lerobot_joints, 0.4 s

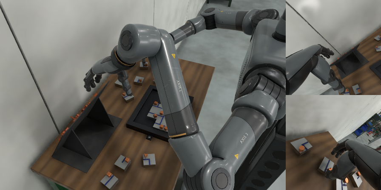R joints 62 45 -74 88 44 -98 125, 642 -221 59, 0 0 -100, 37 -93 0, 56, tips 17 10 124, 27 83 125, 6 83 124, -13 40 66. L joints 21 75 16 126 75 -99 37, 493 353 375, 0 0 -100, -100 0 0, 96, tips 17 13 122, 29 -106 123, 6 -107 125, -18 -107 121. Torso joints 689. Base. Camera 194 770 836, 30 -65 -70, -91 -41 -1
{"right_j1.pos": 61.8, "right_j2.pos": 45.2, "right_j3.pos": -74.2, "right_j4.pos": 88.0, "right_j5.pos": 44.5, "right_j6.pos": -98.0, "right_j7.pos": 125.2, "right_grip.pos": 59, "right_thumb_x.pos": 16.5, "right_thumb_y.pos": 10.1, "right_thumb_z.pos": 123.9, "right_index_x.pos": 26.9, "right_index_y.pos": 83.1, "right_index_z.pos": 124.8, "right_middle_x.pos": 5.6, "right_middle_y.pos": 82.9, "right_middle_z.pos": 124.3, "right_ring_x.pos": -13.1, "right_ring_y.pos": 40.0, "right_ring_z.pos": 66.4, "left_j1.pos": 21.3, "left_j2.pos": 75.0, "left_j3.pos": 16.3, "left_j4.pos": 126.4, "left_j5.pos": 75.5, "left_j6.pos": -99.4, "left_j7.pos": 36.5, "left_grip.pos": 100, "left_thumb_x.pos": 16.8, "left_thumb_y.pos": 12.6, "left_thumb_z.pos": 122.0, "left_index_x.pos": 29.1, "left_index_y.pos": -106.0, "left_index_z.pos": 123.5, "left_middle_x.pos": 5.6, "left_middle_y.pos": -106.9, "left_middle_z.pos": 124.6, "left_ring_x.pos": -18.0, "left_ring_y.pos": -107.0, "left_ring_z.pos": 121.0, "t1.pos": 688.5, "forward.pos": 0.0, "left.pos": 0.0, "turn_left.pos": 0.0}

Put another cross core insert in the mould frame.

{"right_j1.pos": 61.7, "right_j2.pos": 44.9, "right_j3.pos": -74.3, "right_j4.pos": 87.8, "right_j5.pos": 44.5, "right_j6.pos": -97.9, "right_j7.pos": 125.2, "right_grip.pos": 58, "right_thumb_x.pos": 16.6, "right_thumb_y.pos": 10.0, "right_thumb_z.pos": 123.9, "right_index_x.pos": 26.7, "right_index_y.pos": 82.5, "right_index_z.pos": 124.3, "right_middle_x.pos": 5.6, "right_middle_y.pos": 82.7, "right_middle_z.pos": 124.3, "right_ring_x.pos": -13.3, "right_ring_y.pos": 40.4, "right_ring_z.pos": 65.7, "left_j1.pos": 21.3, "left_j2.pos": 75.0, "left_j3.pos": 16.3, "left_j4.pos": 126.4, "left_j5.pos": 75.5, "left_j6.pos": -99.4, "left_j7.pos": 36.5, "left_grip.pos": 100, "left_thumb_x.pos": 16.8, "left_thumb_y.pos": 12.6, "left_thumb_z.pos": 122.0, "left_index_x.pos": 29.1, "left_index_y.pos": -106.0, "left_index_z.pos": 123.5, "left_middle_x.pos": 5.6, "left_middle_y.pos": -106.9, "left_middle_z.pos": 124.6, "left_ring_x.pos": -18.0, "left_ring_y.pos": -107.0, "left_ring_z.pos": 121.0, "t1.pos": 688.5, "forward.pos": 0.0, "left.pos": 0.0, "turn_left.pos": 0.0}
